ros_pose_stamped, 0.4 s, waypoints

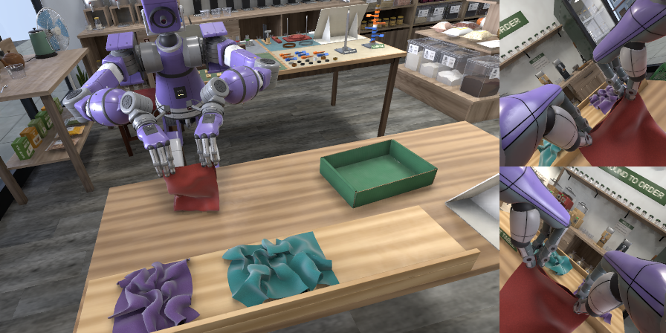R 710 -46 185, 36 12 -92, 88 27 38, 0, tips 14 37 126, 20 50 125, 3 50 127, -13 47 122. L 704 55 186, 36 -11 -93, -89 28 -37, 0, tips 15 -38 125, 21 -51 126, 4 -51 126, -13 -47 122. Base. Camera 1442 53 658, -81 14 -57, 22 97 -7
right_pose: {position: {x: 0.7102, y: -0.0461, z: 0.1853}, orientation: {x: 0.583, y: 0.789, z: 0.157, w: 0.114}}
right_gripper: {position: 0.0000}
right_thumb: {thumb_x: 0.0141, thumb_y: 0.0367, thumb_z: 0.1259}
right_index: {index_x: 0.0202, index_y: 0.0497, index_z: 0.1253}
right_middle: {middle_x: 0.0031, middle_y: 0.0500, middle_z: 0.1270}
right_ring: {ring_x: -0.0128, ring_y: 0.0475, ring_z: 0.1220}
left_pose: {position: {x: 0.7042, y: 0.0554, z: 0.1863}, orientation: {x: -0.582, y: 0.790, z: -0.152, w: 0.114}}
left_gripper: {position: 0.0000}
left_thumb: {thumb_x: 0.0150, thumb_y: -0.0377, thumb_z: 0.1252}
left_index: {index_x: 0.0215, index_y: -0.0505, index_z: 0.1257}
left_middle: {middle_x: 0.0038, middle_y: -0.0511, middle_z: 0.1259}
left_ring: {ring_x: -0.0127, ring_y: -0.0474, ring_z: 0.1216}
base: {forward: 0.0000, left: 0.0000, turn_left: 0.000}

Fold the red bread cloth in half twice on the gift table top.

right_pose: {position: {x: 0.7151, y: -0.0467, z: 0.1883}, orientation: {x: 0.583, y: 0.789, z: 0.157, w: 0.114}}
right_gripper: {position: 0.0002}
right_thumb: {thumb_x: 0.0168, thumb_y: 0.0604, thumb_z: 0.1173}
right_index: {index_x: 0.0195, index_y: 0.0379, index_z: 0.1215}
right_middle: {middle_x: 0.0043, middle_y: 0.0426, middle_z: 0.1230}
left_pose: {position: {x: 0.7085, y: 0.0555, z: 0.1884}, orientation: {x: -0.582, y: 0.790, z: -0.157, w: 0.115}}
left_thumb: {thumb_x: 0.0170, thumb_y: -0.0592, thumb_z: 0.1166}
left_index: {index_x: 0.0198, index_y: -0.0382, index_z: 0.1208}
left_middle: {middle_x: 0.0045, middle_y: -0.0439, middle_z: 0.1224}
left_ring: {ring_x: -0.0126, ring_y: -0.0478, ring_z: 0.1220}
base: {forward: -0.0001, left: 0.0000, turn_left: 0.000}
